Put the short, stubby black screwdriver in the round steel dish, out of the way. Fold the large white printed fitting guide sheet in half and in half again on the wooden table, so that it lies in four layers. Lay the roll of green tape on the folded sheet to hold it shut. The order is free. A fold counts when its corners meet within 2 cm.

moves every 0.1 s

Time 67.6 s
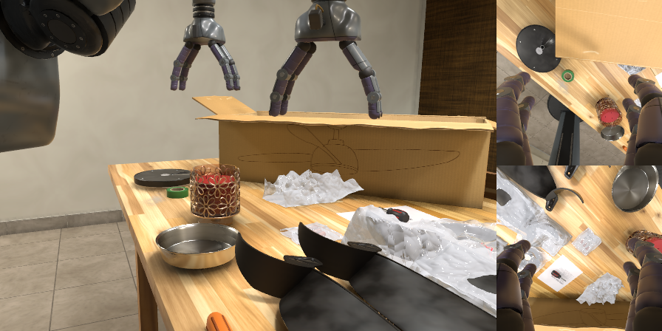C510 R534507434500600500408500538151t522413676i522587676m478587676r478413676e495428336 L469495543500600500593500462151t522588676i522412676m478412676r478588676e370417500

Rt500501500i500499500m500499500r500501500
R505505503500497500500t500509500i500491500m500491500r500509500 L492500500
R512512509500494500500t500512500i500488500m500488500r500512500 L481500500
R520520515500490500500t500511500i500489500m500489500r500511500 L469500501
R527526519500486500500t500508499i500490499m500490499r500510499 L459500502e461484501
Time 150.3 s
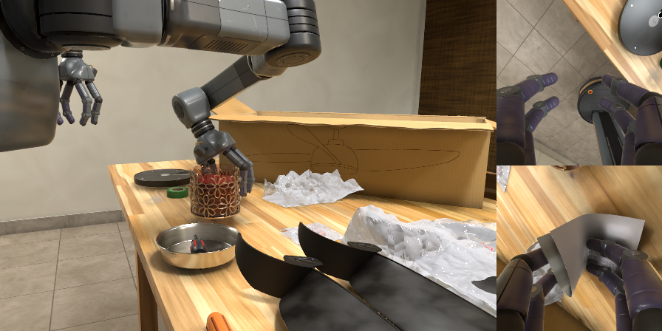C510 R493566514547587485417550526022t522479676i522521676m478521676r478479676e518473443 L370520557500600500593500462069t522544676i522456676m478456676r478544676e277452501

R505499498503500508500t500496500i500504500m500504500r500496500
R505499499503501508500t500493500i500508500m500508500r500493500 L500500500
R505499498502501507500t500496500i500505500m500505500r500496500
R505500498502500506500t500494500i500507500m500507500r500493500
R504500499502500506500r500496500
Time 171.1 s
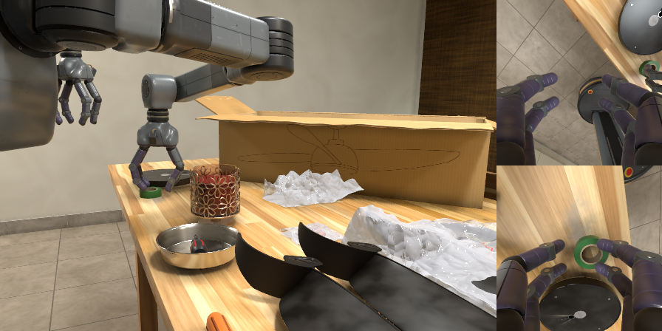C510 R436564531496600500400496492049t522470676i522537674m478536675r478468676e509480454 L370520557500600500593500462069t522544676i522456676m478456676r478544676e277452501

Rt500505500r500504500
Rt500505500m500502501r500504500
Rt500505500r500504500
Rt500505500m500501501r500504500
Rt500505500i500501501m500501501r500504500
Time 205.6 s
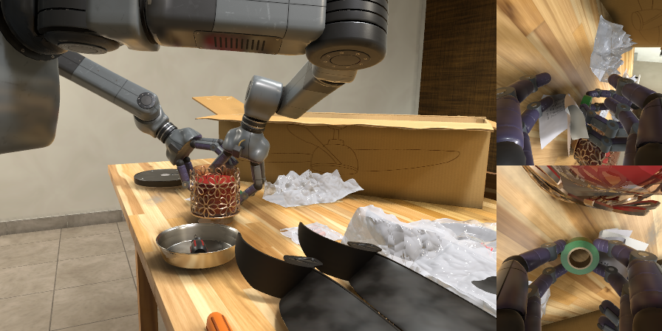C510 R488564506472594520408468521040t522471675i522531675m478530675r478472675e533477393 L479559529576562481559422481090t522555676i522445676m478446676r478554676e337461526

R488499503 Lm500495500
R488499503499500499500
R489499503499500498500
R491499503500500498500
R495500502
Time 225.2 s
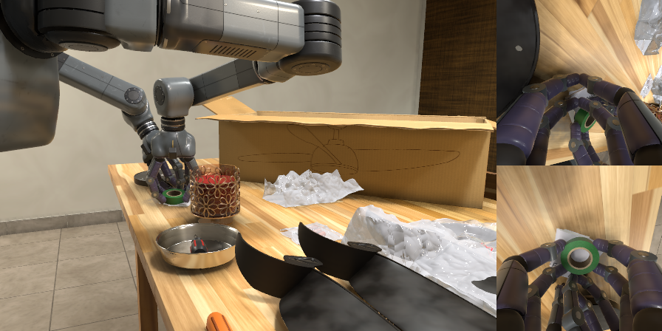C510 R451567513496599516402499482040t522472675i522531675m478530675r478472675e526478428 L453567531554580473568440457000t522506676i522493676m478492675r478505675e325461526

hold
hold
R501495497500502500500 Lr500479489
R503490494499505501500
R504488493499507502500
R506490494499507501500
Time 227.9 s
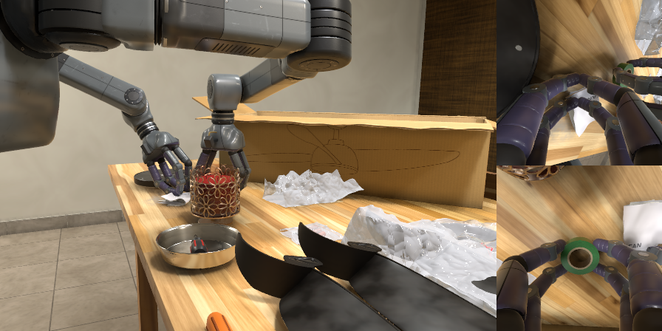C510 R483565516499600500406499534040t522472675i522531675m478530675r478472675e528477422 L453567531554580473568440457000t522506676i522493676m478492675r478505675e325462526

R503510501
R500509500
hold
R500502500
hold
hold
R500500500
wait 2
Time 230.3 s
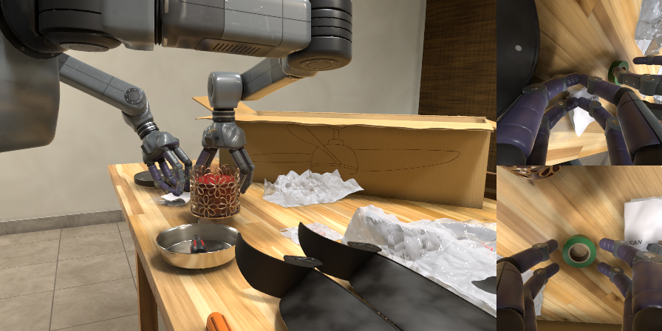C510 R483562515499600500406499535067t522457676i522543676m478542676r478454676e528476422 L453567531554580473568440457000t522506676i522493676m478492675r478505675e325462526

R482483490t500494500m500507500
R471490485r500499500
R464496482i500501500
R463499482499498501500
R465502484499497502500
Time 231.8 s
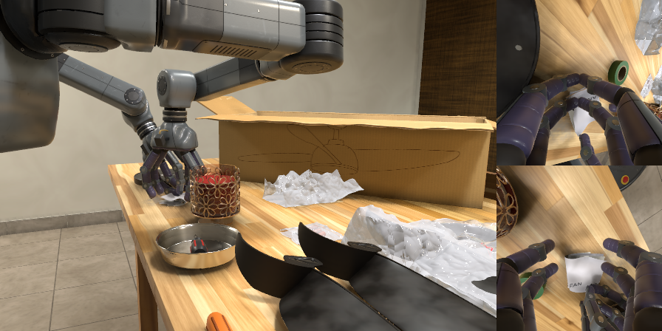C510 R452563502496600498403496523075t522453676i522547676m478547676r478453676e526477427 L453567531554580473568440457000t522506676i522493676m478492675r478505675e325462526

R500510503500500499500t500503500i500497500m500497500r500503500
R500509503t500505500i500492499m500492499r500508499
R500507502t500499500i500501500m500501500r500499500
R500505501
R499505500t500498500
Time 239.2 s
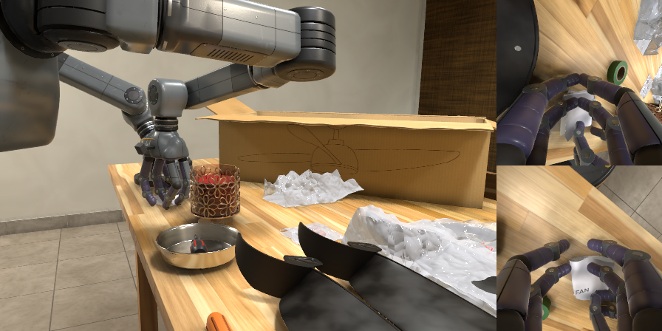C510 R446568503496600499416497554026t522477675i522522675m478522675r478477675e524480431 L453566531554580473568440457000t522506676i522493676m478492675r478505675e325461525

R501500500t500503501i500497501m500497501r500502501
R502500499t500503501r500502501
R502500499r500503501
R501500499t500504498i500494498m500494498r500505498
Rt500501500i500499500m500499500r500502500
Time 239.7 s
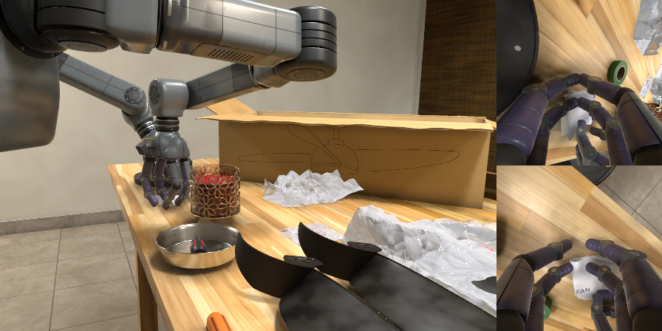C510 R447568503495600499416496554018t522482676i522519676m478519676r478480676e524480431 L453566531554580473568440457000t522506676i522493676m478492675r478505675e325461525

hold
Rt500498501
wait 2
R500499500t500497500i500503500m500505500r500497500
R500497500t500496500i500505500m500507500r500496500
R500492500t500490500i500511500m500513500r500490500
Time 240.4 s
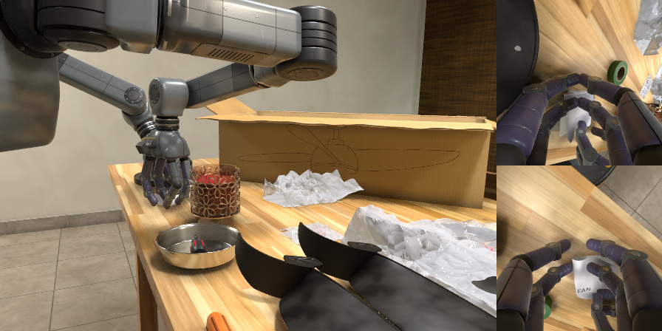C510 R447567503496600499416497554025t522478676i522521676m478523676r478478676e524480431 L453566531554580473568440457000t522506676i522493676m478492675r478505675e325461525

R500488500t500497500i500504500m500504500r500496500
R499488501t500491500i500510500m500509500r500490500
R497490502499500500500t500486500i500514500m500513500r500485500
R495494503497500499500i500514500r500486500
R494497504
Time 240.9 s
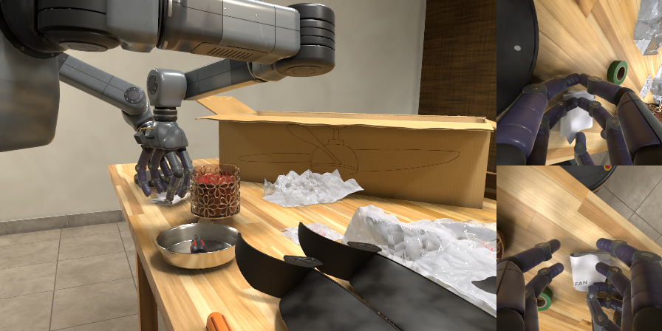C510 R446562504496600497416498554059t522460676i522538676m478539676r478461676e524478432 L453566531554580473568440457000t522506676i522493676m478492675r478505675e325461525

R496499504499500499500m500503500
hold
hold
hold
hold
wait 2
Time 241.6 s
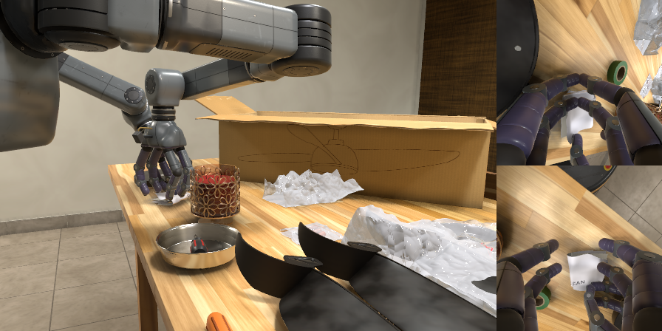C510 R445562504497600497416499554062t522459676i522541676m478540676r478459676e523478434 L453566531554580473568440457000t522506676i522493676m478492675r478505675e325461525

R500504500t500501500i500499500r500501500
R499508500
R499510500
R499509500
R500509500
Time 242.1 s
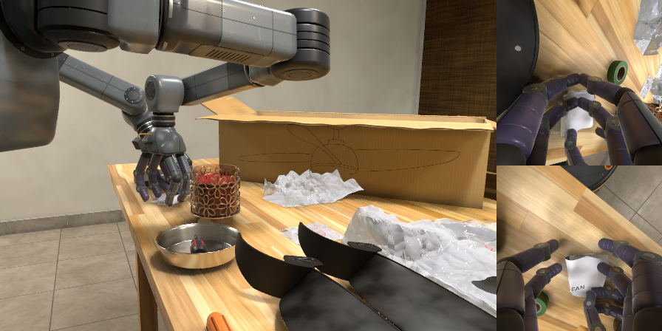C510 R445566505497600496416499554061t522460676i522540676m478540676r478460676e522480435 L453566531554580473568440457000t522506676i522493676m478492675r478505675e325461525

R500508500
R500505500
hold
hold
hold
R500501500
hold
hold
R500502500m500499500
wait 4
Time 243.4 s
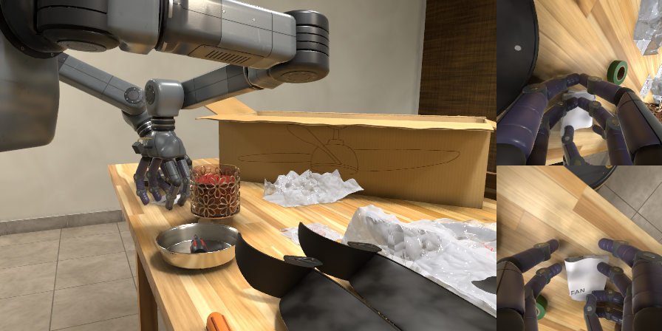C510 R445568505497600497416499554061t522460676i522540676m478540676r478460676e522481435 L453566531554580473568440457000t522506676i522493676m478492675r478505675e325461525

R500501500499500500500
hold
hold
Rt500502500i500497500m500497500r500503500
R501502499t500507499i500491499m500491499r500509499
R502502498t500511498i500485497m500485497r500515497
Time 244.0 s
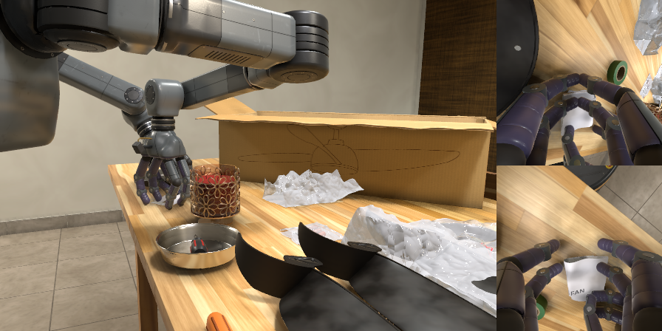C510 R445568505497600496416500554056t522462676i522537676m478538675r478462676e522481435 L453566531554580473568440457000t522506676i522493676m478492675r478505675e325461525

R502501498t500516496i500478495m500478495r500522495
R502501499t500511498i500485497m500485497r500516497
R502501499t500495502i500508503m500506503r500494503
R502501499t500492503i500512504m500512504
Rm500513504
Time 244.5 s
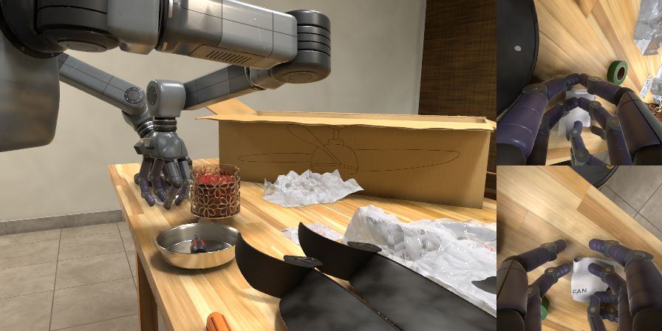C510 R446568504497600496416500554039t522469675i522528675m478526674r478473675e522481434 L453566531554580473568440457000t522506676i522493676m478492675r478505675e325461525

R502502498t500501501i500502501m500508503r500495502
Rt500502500r500497501
R502503499i500499500m500505502
Rr500498501
R501502499
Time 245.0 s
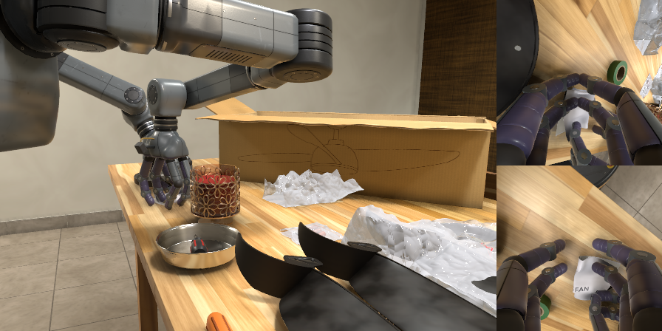C510 R446568503497600497416499554041t522470676i522530676m478531676r478469676e523481433 L453566531554580473568440457000t522506676i522493676m478492675r478505675e325461525

hold
hold
R500494500
R500487500m500503501r500499500
R500483500m500499500r500501499
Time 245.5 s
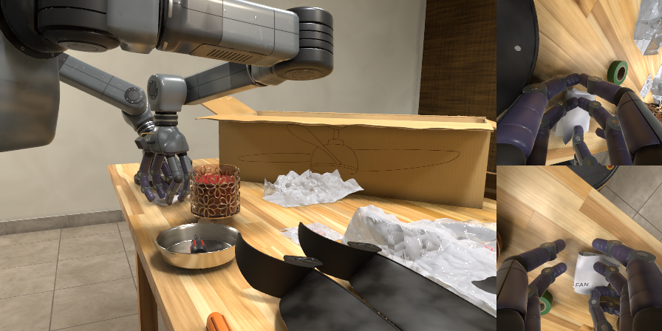C510 R447564503497600496416500554041t522470676i522530676m478534677r478468677e523480433 L453566531554580473568440457000t522506676i522493676m478492675r478505675e325461525

R501483500499498499500t500496500i500504500m500501499r500497499
R502487500500495499500t500490500i500509500m500506499r500492500
R504491501501491500500i500509500r500492500
R506492501501488500500
R507492500501486499500
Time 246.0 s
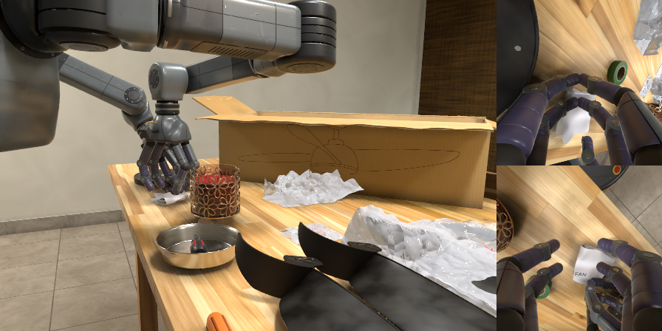C510 R449558504499600497408500540059t522461676i522539676m478539676r478461676e524477432 L453566531554580473568440457000t522506676i522493676m478492675r478505675e325461525

R507493500501485499500
R508493500501484499500
R510495501501484499500
R512497503501484500500
R514499505500483500500
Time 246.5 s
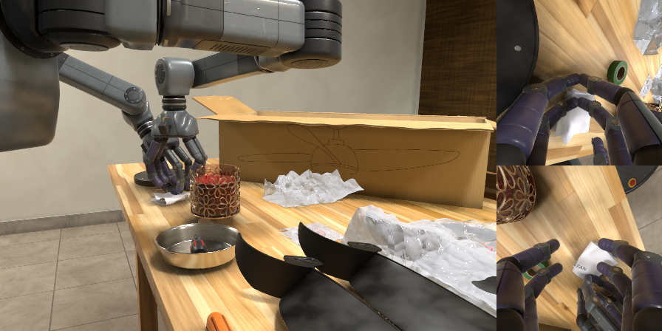C510 R455555505500600499400500510060t522460676i522539676m478540676r478461676e526475429 L453566531554580473568440457000t522506676i522493676m478492675r478505675e325461525

R517501507500482500500
R518502507500482500500
R518502507500482500500e503496494
R518502507500482500500
R519502507500482500500
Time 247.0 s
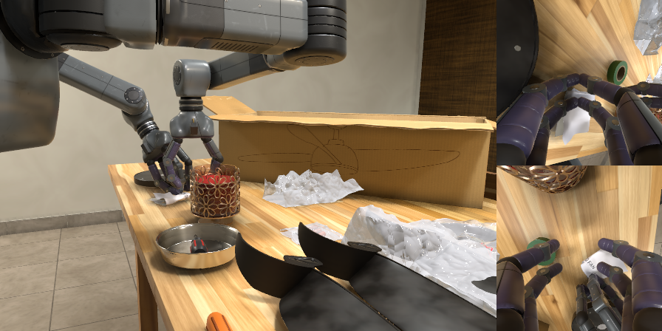C510 R465556509500600499403500474060t522460676i522539676m478540676r478461676e527474426 L453566531554580473568440457000t522506676i522493676m478492675r478505675e325461525

R518502506500482500500
R518502507500482500500
R517502507500481500500
R518502507500481500500
R518502506500482500500
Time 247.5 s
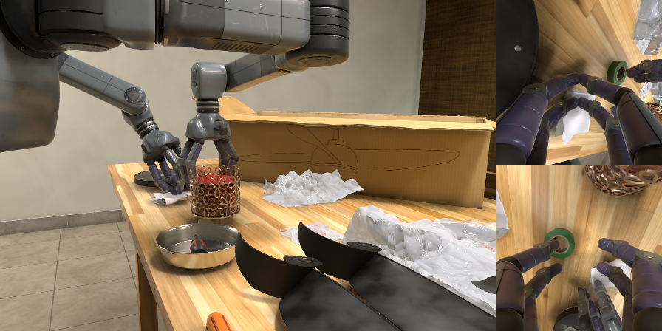C510 R475557513500600498419499441060t522460676i522539676m478540676r478461676e528475424 L453566531554580473568440457000t522506676i522493676m478492675r478505675e325461525

R518502506500482500500
R517502506501483500500
R516501506501484500500
R512501505500488500500
R508501504500492499500
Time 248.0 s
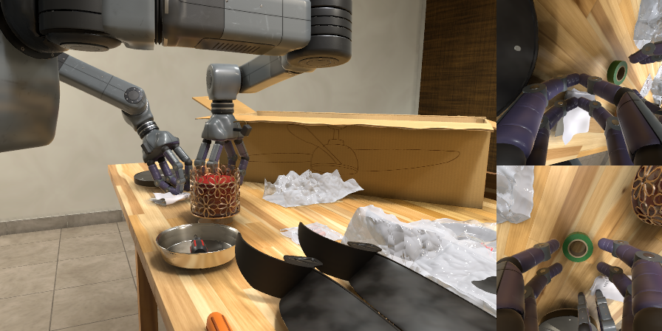C510 R483558516500600499439499421060t522460676i522539676m478540676r478461676e528475422 L453566531554580473568440457000t522506676i522493676m478492675r478505675e325461525

R504501502500495499500
hold
hold
hold
R499507500
R499515500e499503502
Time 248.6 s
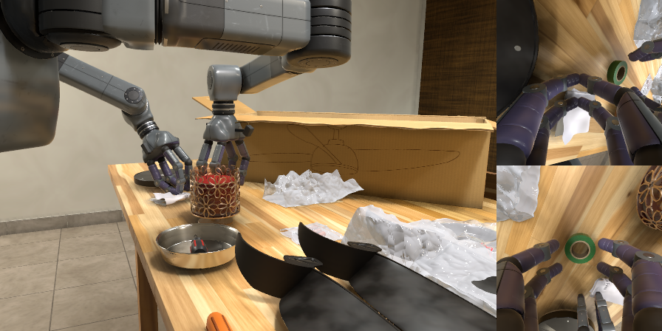C510 R484560516501600499441499419060t522460676i522539676m478540676r478461676e528476423 L453566531554580473568440457000t522506676i522493676m478492675r478505675e325461525

R499518500e499501503
R500516500e499504502
R500514499e500506499
R500511499e500504499
R500507499e500501500
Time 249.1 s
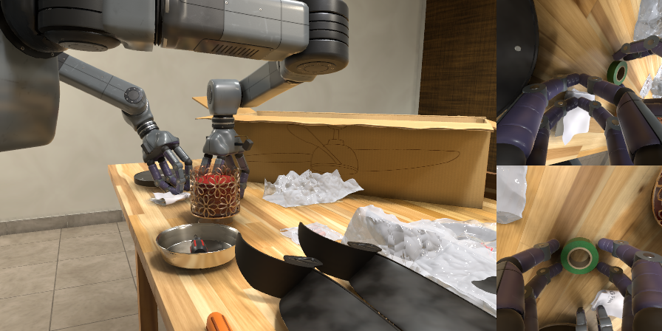C510 R483568516501600499441499419060t522460676i522539676m478540676r478461676e527478424 L453566531554580473568440457000t522506676i522493676m478492675r478505675e325461526

R500502500
hold
Rt500504500i500495500m500496500r500504500
Rt500505500m500495500r500505500
Rt500505500i500495500
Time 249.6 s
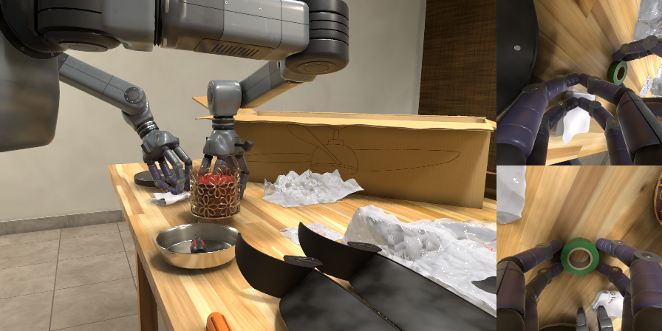C510 R483568516501600499441499419052t522464676i522536676m478538676r478463676e527478424 L453566531554580473568440457000t522506676i522493676m478492675r478505675e325461525

Rt500505500i500494500m500495500r500505500
Rt500505500i500494500m500495500r500505500
Rt500505500i500494500m500495500r500505500
Rt500505500i500494500m500495500r500505500
Rt499500500i500499500m500495500r500499500
Rt500503499i500495498m500496499r500504499
Rt500508498i500487496m500488497r500512497
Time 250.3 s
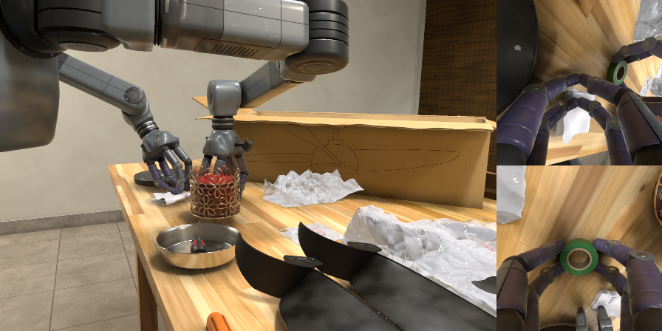C510 R483568516500600499441499419042t522469676i522530676m478533676r478466676e527478424 L453566531554580473568440457000t522506676i522493676m478492675r478505675e325461525

Rt500515495i500479493m500480494r500521494
Rt500516495i500478493m500478493r500523493
Ri500480494m500479494
Rt499513496r500521494
hold
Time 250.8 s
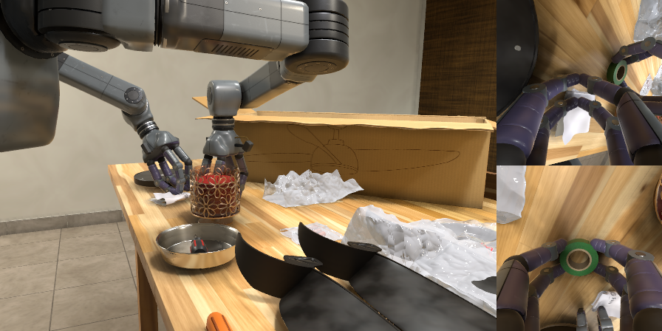C510 R483568516501600499441500419035t523473675i522527675m478531675r478468675e527478424 L453566531554580473568440457000t522506676i522493676m478492675r478505675e325461525

hold
R500496500500504500500
R500490500500507500500
R500486500500508500500
R499487499500509500500
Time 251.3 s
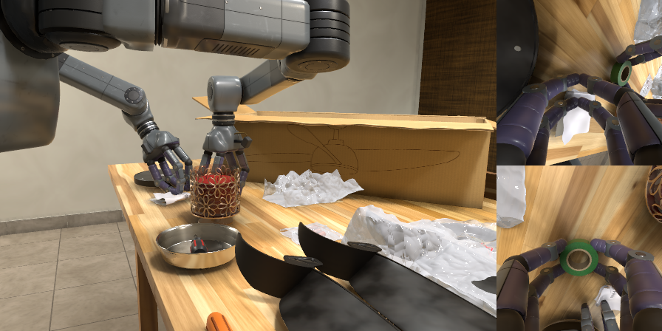C510 R483565516500600499434500425035t523473675i522527675m478531675r478468675e528477423 L453566531554580473568440457000t522506676i522493676m478492675r478505675e325461525

R497490497500511500500
R496494495500512500500
R494497493499514500500
R493497491499516500500
R492497490500517499500
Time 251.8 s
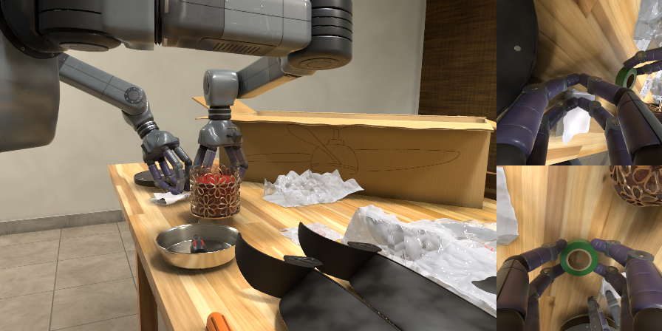C510 R481562513500600499417499444035t523473675i522527675m478531675r478468675e528476421 L453566531554580473568440457000t522506676i522493676m478492675r478505675e325461525

R492497490500518499500
R492497490500518500500
R492497490500517501500
R492498491500517500500
R492498491500517500500
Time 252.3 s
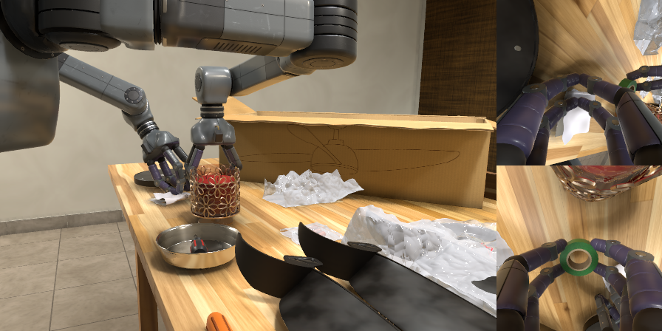C510 R476560507501600499403500475035t523473675i522527675m478531675r478468675e529476418 L453566531554580473568440457000t522506676i522493676m478492675r478505675e325461525

R492498491500517500500e501496497
R491498493499518500500
R489498496499518500500
R487499499500517500500
R487499501500517500500
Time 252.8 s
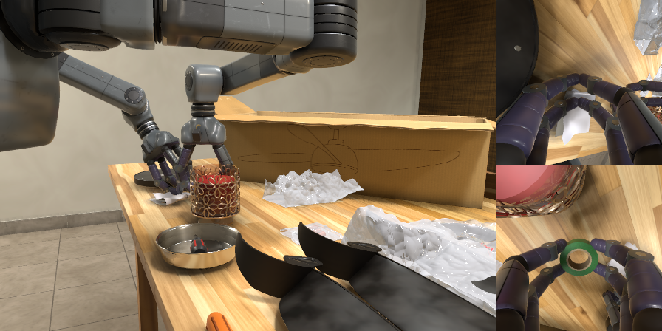C510 R471559504501600499400501509035t523473675i522527675m478531675r478468675e529475419 L453566531554580473568440457000t522506676i522493676m478492675r478505675e325461526

R487499501500517500500
R486499501500517500500
R486499501500517500500
R487500500500517500500
R488500500500515500500
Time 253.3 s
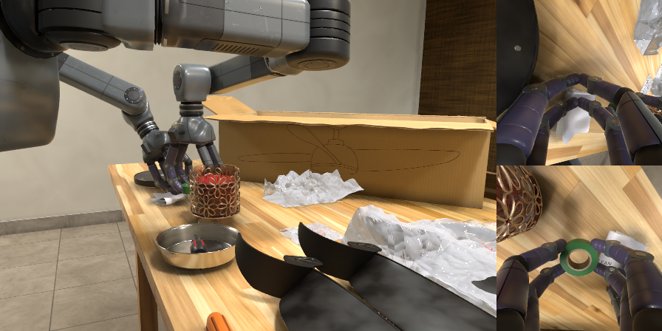C510 R463559505500600498409501542035t523473675i522527675m478531675r478468675e528476423 L453566531554580473568440457000t522506676i522493676m478492675r478505675e325461525

R491500500501511500500
R494499500501508500500
R497499500500504500500
hold
hold
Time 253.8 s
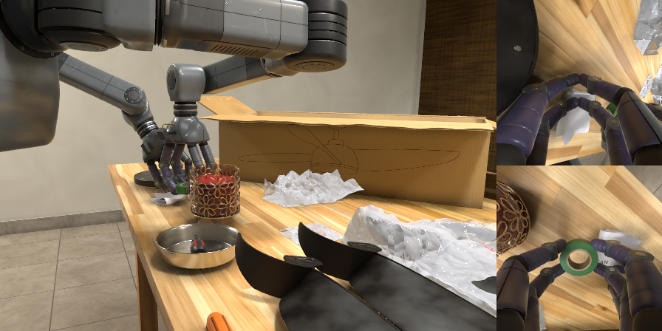C510 R461559505500600499415501553035t523473675i522527675m478531675r478468675e527477425 L453566531554580473568440457000t522506676i522493676m478492675r478505675e325461525

R496501502500496500500
R492501505500492500500
R490501506500490500500
R490501506500489500500
R489502505500489500500e495497512
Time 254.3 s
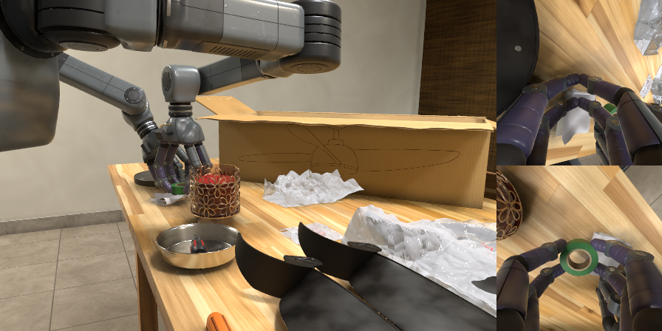C510 R456560507500600499408501540035t523473675i522527675m478531675r478468675e525477429 L453566531554580473568440457000t522506676i522493676m478492675r478505675e325461525

R490502505500489500500
R489501506500489500500
R490502506500490500500
R493506504501493500500
R497509501501496500500
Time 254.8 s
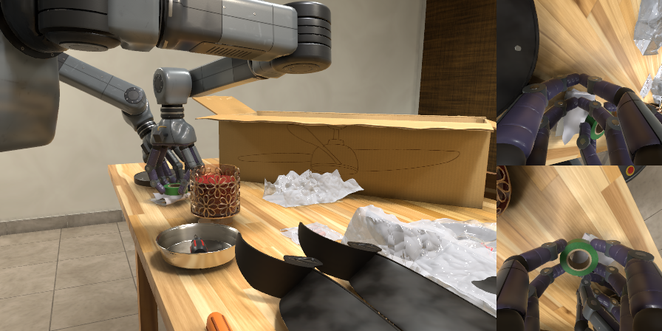C510 R451562510501600499403501522035t523473675i522527675m478531675r478468675e523477435 L453566531554580473568440457000t522506676i522493676m478492675r478505675e325461525

R501507497
R505504495
R506502494
R506502493
R506503494
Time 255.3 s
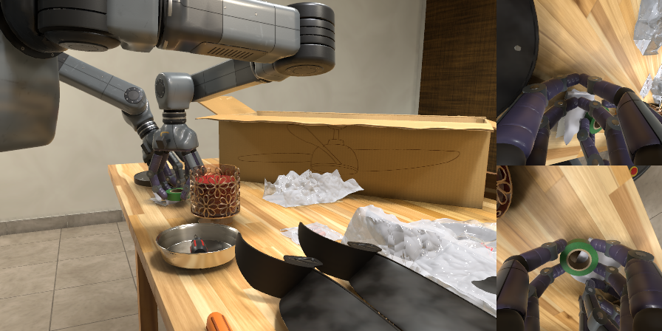C510 R454564508501600499402501521035t523473675i522527675m478531675r478468675e524478432 L453566531554580473568440457000t522506676i522493676m478492675r478505675e325461525

R506503494t499514496i500479493m500478494r500522494
R506503494
R506503494
R506504494
R506504495
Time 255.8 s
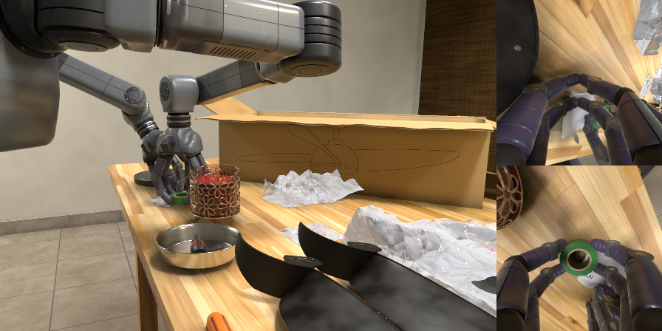C510 R457566504501600499402501521035t523473675i522527675m478531675r478468675e526478428 L453566531554580473568440457000t522506676i522493676m478492675r478505675e325461525

R504505496
R503505496499500500500
hold
hold
R500501500
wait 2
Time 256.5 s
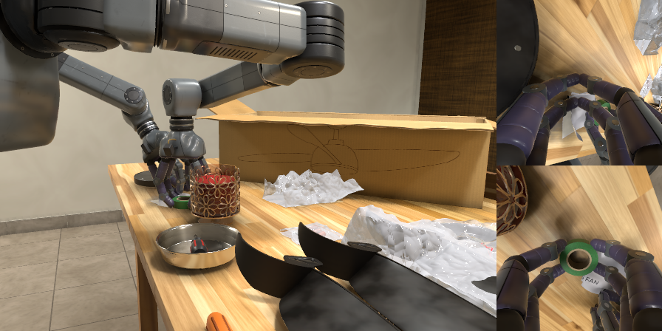C510 R458568503501600499402501521035t523473675i522527675m478531675r478468675e526479426 L453566531554580473568440457000t522506676i522493676m478492675r478505675e325461525

R500494500
R501487500500501500500
R503487500500503500500
R504490500500506500500
R506493500500508500500
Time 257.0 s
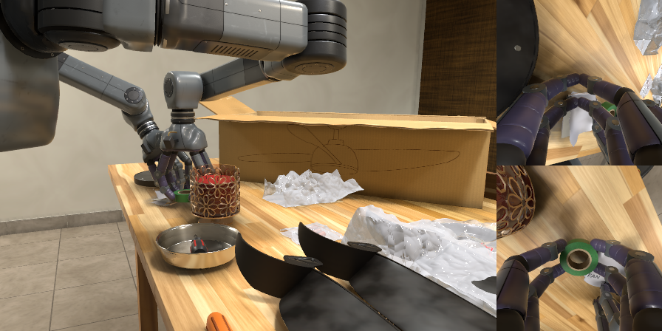C510 R459563503500600499403501526035t523473675i522527675m478531675r478468675e527478425 L453566531554580473568440457000t522506676i522493676m478492675r478505675e325461525

R507495500500508500500
R507495500500509500500
R507495500500509500500
R506496500500508500500
R505497500500506500500
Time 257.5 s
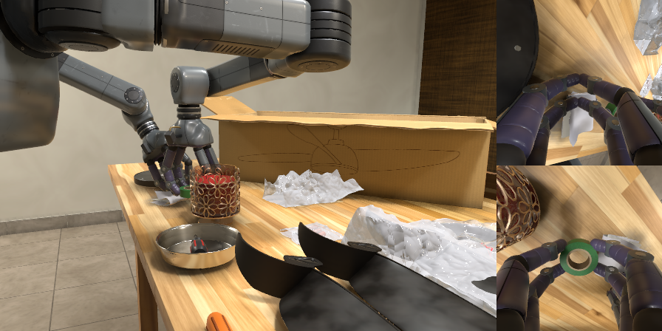C510 R463560503500600499409501541035t523473675i522527675m478531675r478468675e528477422 L453566531554580473568440457000t522506676i522493676m478492675r478505675e325461525

R503498500500503499500
hold
R499500500500500500500
hold
hold
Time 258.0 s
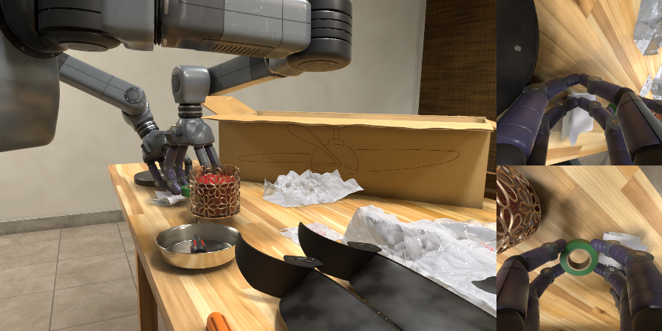C510 R464560503501600499410501544035t523473675i522527675m478531675r478468675e528477422 L453566531554580473568440457000t522506676i522493676m478492675r478505675e325461525

R500499501500495500500
R500499501500490500500
R501499502500487500500
R501499503500484500500e500495502
R501498503500482500500
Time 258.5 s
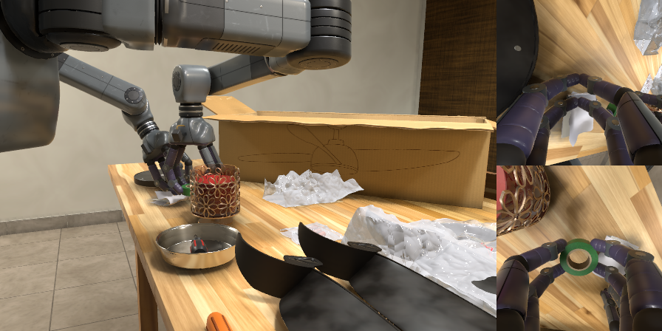C510 R464560504501600499402501522035t523473675i522527675m478531675r478468675e528476422 L453566531554580473568440457000t522506676i522493676m478492675r478505675e325461525

R500498503500481500500
R500498503500481500500
R500498503500482500500
R500498503500482501500
R500499503500482501500
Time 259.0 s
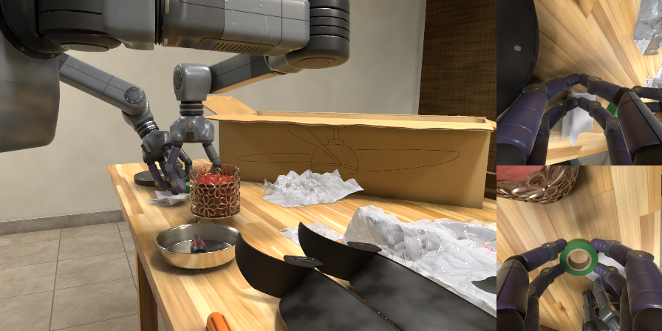C510 R464559506500600499401500486035t523473675i522527675m478531675r478468675e528475423 L453566531554580473568440457000t522506676i522493676m478492675r478505675e325462525

R500500504500482500500
R500500504500482500500
R499501504500482500500
R498502503500482500500
R497501503500481500500
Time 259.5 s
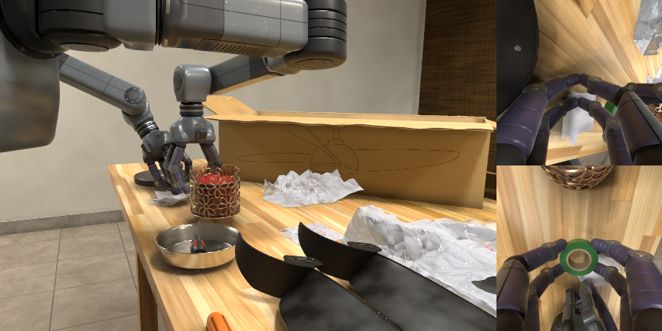C510 R464559508501600499412500452035t523473675i522527675m478531675r478468675e527476425 L453566531554580473568440457000t522506676i522493676m478492675r478505675e325462525

R498501504500481500500
R498501504500482500500e498498505
R498502504500482500500e498498505
R498501504500483500500e499497504
R498502503500484500500
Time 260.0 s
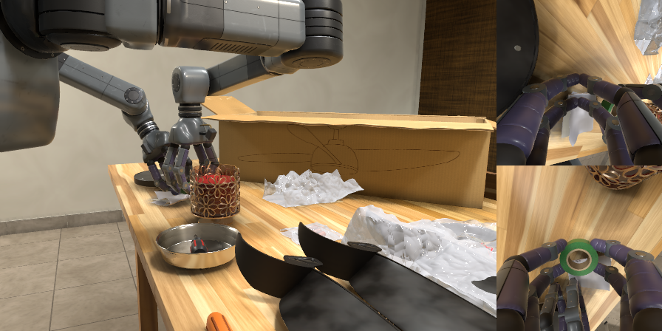C510 R463560510501600499434500425035t523473675i522527675m478531675r478468675e526475428 L453566531554580473568440457000t522506676i522493676m478492675r478505675e325462525

R498503503500487500500
R499506502500491500500
R499510502500495500500
R498512502
R498512502
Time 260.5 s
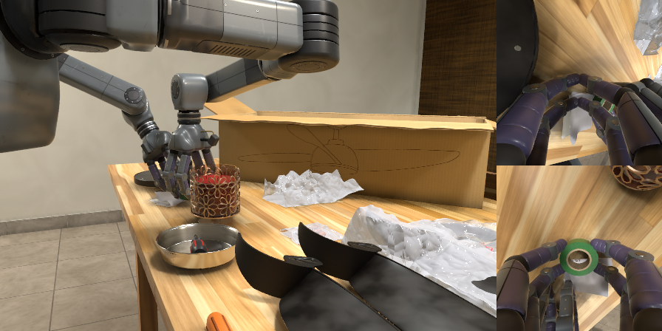C510 R462565512501600498444499417035t523473675i522527675m478531675r478468675e525477430 L453566531554580473568440457000t522506676i522493676m478492675r478505675e325462525

R498511502
R499508501
R500505499500500500500
hold
R501503499
